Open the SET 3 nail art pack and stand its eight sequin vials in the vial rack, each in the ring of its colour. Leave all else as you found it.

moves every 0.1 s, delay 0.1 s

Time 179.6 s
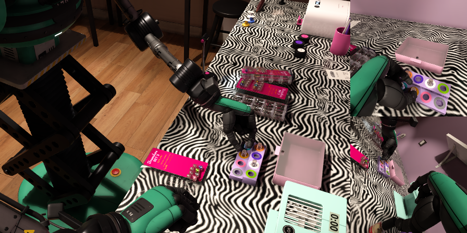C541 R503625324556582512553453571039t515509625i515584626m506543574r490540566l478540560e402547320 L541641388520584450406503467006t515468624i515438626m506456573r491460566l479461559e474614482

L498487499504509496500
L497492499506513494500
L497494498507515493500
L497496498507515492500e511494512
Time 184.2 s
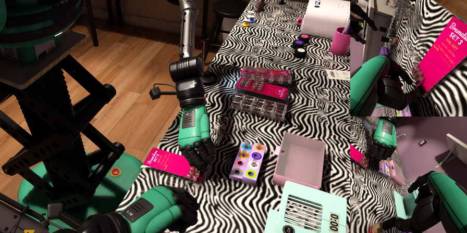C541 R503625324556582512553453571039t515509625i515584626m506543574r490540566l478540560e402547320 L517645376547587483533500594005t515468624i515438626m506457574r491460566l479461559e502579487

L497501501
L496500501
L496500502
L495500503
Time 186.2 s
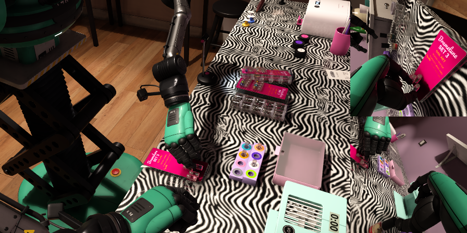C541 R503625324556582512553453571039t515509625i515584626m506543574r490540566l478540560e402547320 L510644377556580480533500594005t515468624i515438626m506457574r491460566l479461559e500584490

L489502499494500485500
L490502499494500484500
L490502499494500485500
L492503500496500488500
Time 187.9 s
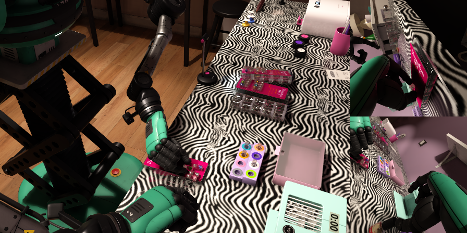C541 R503625324556582512553453571039t515509625i515584626m506543574r490540566l478540560e402547320 L505648377579554472533500594005t515468624i515438626m506457574r491460566l479461559e491599493

hold
Lt500496500i500505500
hold
Li501506500
Lt500501500i500502499
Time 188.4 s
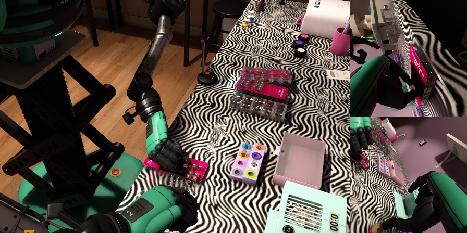C541 R503625324556582512553453571039t515509625i515584626m506543574r490540566l478540560e402547320 L505648377579554472533500594001t515465624i516441626m506457574r491460566l479461559e491599493

Lt501497499i501505498m500500498r500499499l500499499
Lt501496498m500500497r500500497l501499498
Lt501494499m500500497l501500497
Lm500500497r500500497l500500497
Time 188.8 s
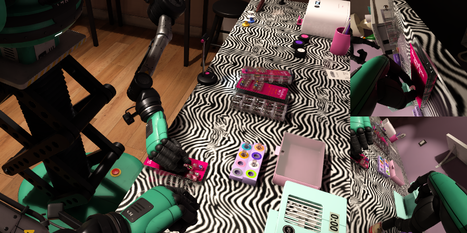C541 R503625324556582512553453571039t515509625i515584626m506543574r490540566l478540560e402547320 L505648377579554472533500594001t515466624i516443625m506457573r491460565l479461558e491599493

Lm500500497
Lm500500497r499499498
hold
hold
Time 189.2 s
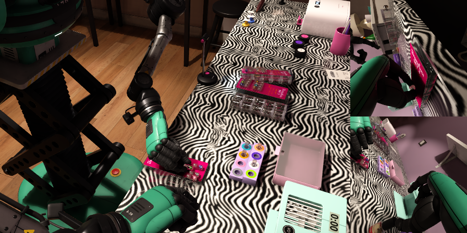C541 R503625324556582512553453571039t515509625i515584626m506543574r490540566l478540560e402547320 L505648377579554472533500594000t515465624i516443625m506456569r490460562l479461556e491599493

L500499500
L500498500
L500496500
L500494500
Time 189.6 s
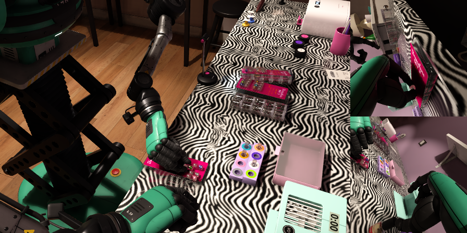C541 R503625324556582512553453571039t515509625i515584626m506543574r490540566l478540560e402547320 L505647377579554472533500594000t515465624i516443625m506457568r490459561l478461555e491599493

L500492500
L500491500
hold
L500498501
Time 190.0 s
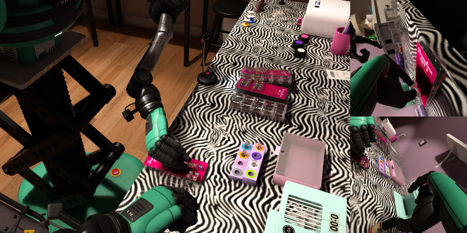C541 R503625324556582512553453571039t515509625i515584626m506543574r490540566l478540560e402547320 L505645377579554472533500594000t515465624i516443625m506457568r490459561l478461555e492598493

hold
hold
L501496499498498503500
L502493499497495505500
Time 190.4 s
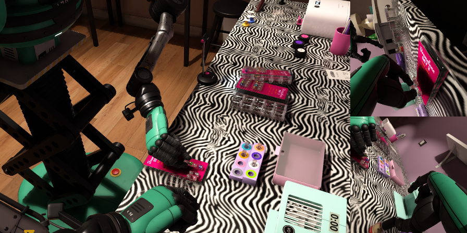C541 R503625324556582512553453571039t515509625i515584626m506543574r490540566l478540560e402547320 L505644377579554472533500594000t515465624i516443625m506457568r490459561l478461555e492598494

L503492500495492508500e498502500
L504493500493490511500
L507493499492489512500
L509493498492488511500
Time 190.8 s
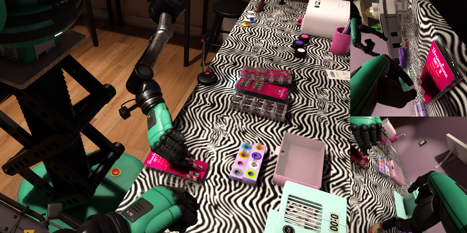C541 R503625324556582512553453571039t515509625i515584626m506543574r490540566l478540560e402547320 L506641377574563476520512597000t515465624i516443625m506457568r490459561l478461555e491600494

L510494498492488511500
L511494498492488511500
L512494498492489512500
L513494498492489512500
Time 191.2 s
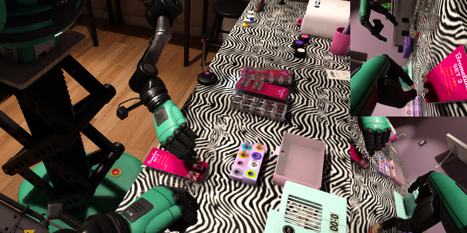C541 R503625324556582512553453571039t515509625i515584626m506543574r490540566l478540560e402547320 L510639376568571480503524597000t515465624i516443625m506457568r490459561l478461555e489602493

L514495498492488511500
L514494497492488511500
L515494497493489512500e499501495
L516495498493489512500
